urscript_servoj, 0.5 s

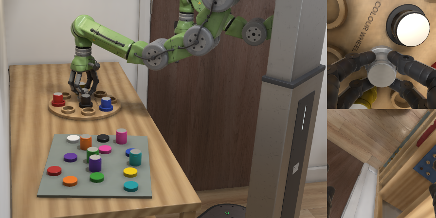R joints -17 -36 90 65 106 164 32, 410 -97 140, 0 0 -100, 0 100 0, 126, tips 18 -74 147, 18 74 147, -18 74 147, -18 -74 147. L joints 14 19 31 56 129 135 16, 577 318 46, 0 0 -100, 17 99 0, 14, tips 19 14 146, 18 -15 146, -18 -14 146, -18 14 146. Torso joints 681. Base. Camera -798 1706 802, 54 -75 -39, -80 -60 5
servoj([-0.2956, -0.6354, 1.5635, 1.1344, 1.8416, 2.8657, 0.5664]) # right
rq_move(0) # right
set_thumb([0.018, -0.074, 0.147]) # right
set_index([0.018, 0.074, 0.147]) # right
set_middle([-0.018, 0.074, 0.147]) # right
set_ring([-0.018, -0.074, 0.147]) # right
servoj([0.2375, 0.3290, 0.5450, 0.9819, 2.2600, 2.3596, 0.2836]) # left
rq_move(228) # left
set_thumb([0.019, 0.014, 0.146]) # left
set_index([0.018, -0.015, 0.146]) # left
set_middle([-0.018, -0.014, 0.146]) # left
set_ring([-0.018, 0.014, 0.146]) # left
set_torso([0.681])
set_base([0.000, 0.000, 0.0000])

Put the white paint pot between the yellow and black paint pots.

servoj([-0.2953, -0.6346, 1.5635, 1.1333, 1.8417, 2.8657, 0.5661]) # right
servoj([0.2369, 0.3309, 0.5372, 0.9838, 2.2684, 2.3478, 0.2926]) # left
rq_move(203) # left
set_thumb([0.019, 0.022, 0.146]) # left
set_index([0.018, -0.023, 0.146]) # left
set_middle([-0.018, -0.022, 0.146]) # left
set_ring([-0.018, 0.022, 0.146]) # left
set_base([0.000, 0.000, -0.0002])
